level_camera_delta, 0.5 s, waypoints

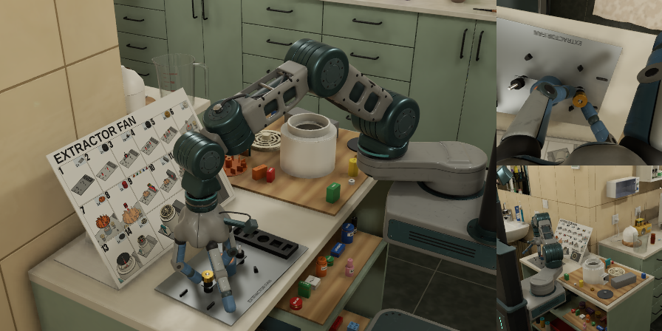R -93 751 949, 0 100 0, -92 0 -39, 20, tips 0 -22 160, 130 0 132, 0 18 155, -122 0 139. Base. Camera 797, -1 47 88, 100 1 0

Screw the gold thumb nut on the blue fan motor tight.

R500500500500555500485t500502499i500500500m500494497r497500497 B500500500
